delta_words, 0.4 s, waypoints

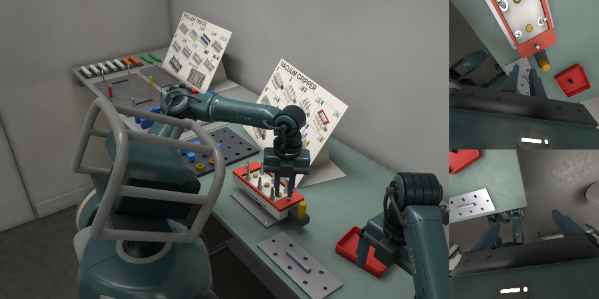R 296 621 512, 0 100 0, 57 0 -82, 110. L 149 679 849, 0 100 1, 99 0 -10, 22. Base. Camera 821, 0 54 84, 100 1 0

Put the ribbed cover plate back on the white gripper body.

R right 0 L right 23 down 15 near 90 ccw 36 B500500500
